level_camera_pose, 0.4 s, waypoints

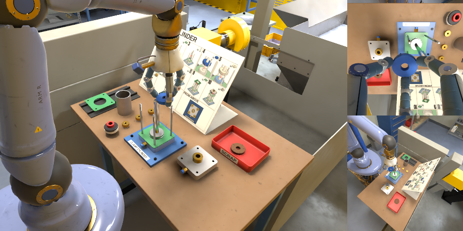R -10 420 603, 0 100 0, -18 0 98, 44, tips 0 -33 147, 29 15 148, -21 12 147. Base. Camera 646, 2 64 77, 100 -3 0
R498605401500600500482500598044t500500500i500500500m500500500 B500500500

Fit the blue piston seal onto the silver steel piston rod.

R491606409500600500482500598029t500504499i497498499m503498499
